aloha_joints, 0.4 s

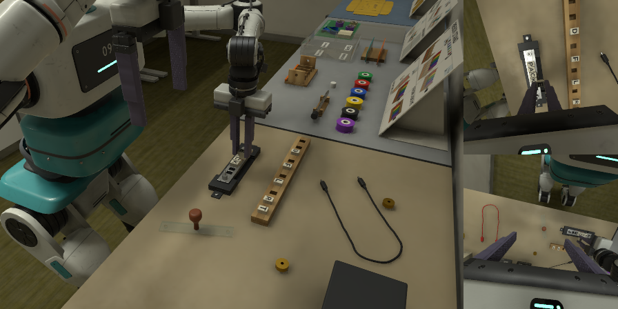R joints 115 34 -70 104 -59 115 -99, 347 -137 329, 0 0 -100, 0 100 0, 128. L joints 90 34 -89 111 90 -91 -17, 407 113 77, 0 0 -100, 100 -7 0, 21. Torso joints 257. Base. Camera 661 -628 613, -29 77 -57, 94 35 0
[1.564, 0.601, -1.549, 1.937, 1.570, -1.589, -0.305, 0.16, 2.009, 0.595, -1.228, 1.823, -1.022, 2.007, -1.723, 1.00, 0.257, 0.000, 0.000, 0.000]

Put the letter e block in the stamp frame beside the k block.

[1.529, 0.573, -1.566, 1.995, 1.536, -1.569, -0.219, 0.13, 2.009, 0.595, -1.228, 1.823, -1.022, 2.006, -1.723, 1.00, 0.257, 0.000, 0.000, 0.000]
